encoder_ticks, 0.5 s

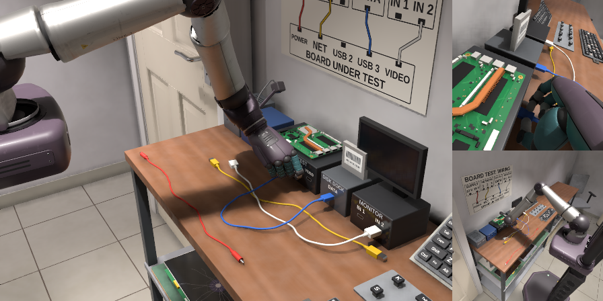R joints 13 77 33 84 77 -66 -7, 624 -36 24, 35 -2 -93, -1 -100 2, 4, tips 18 33 106, 18 59 108, 6 45 63, -10 43 55, -22 42 50. Torso joints 852. Base. Camera 45 -872 637, 39 79 -47, 88 -47 -5
2201,2926,2426,2999,2928,1295,1971,4,18,33,106,18,59,108,6,45,63,-10,43,55,-22,42,50,852,0,0,2048

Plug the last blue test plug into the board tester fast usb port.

2206,2915,2423,3024,2916,1302,1979,0,22,54,94,23,38,93,6,45,63,-10,43,55,-21,41,51,852,0,0,2048
